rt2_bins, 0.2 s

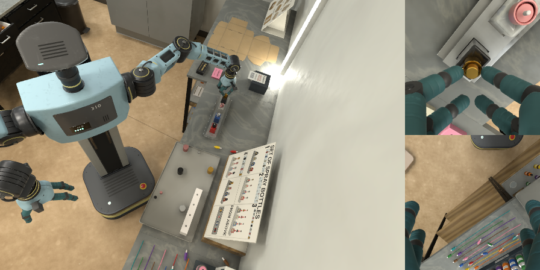R 357 -201 399, 0 0 -100, 0 100 0, 112, tips 19 -66 131, 19 66 131, -19 66 131, -19 -66 131. L 39 746 99, 0 0 -100, -16 -99 0, 18, tips 18 17 130, 19 -17 130, -19 -11 128, -19 10 128. Base. Camera 711 16 1198, -37 35 -86, 51 85 13

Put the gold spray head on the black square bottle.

0 128 128 128 128 128 128 0 128 128 128 128 128 128 128 128 128 128 128 128 128 126 134 128 128 151 144 128 134 129 128 121 128 128 120 129 128 136 129 128 128 128
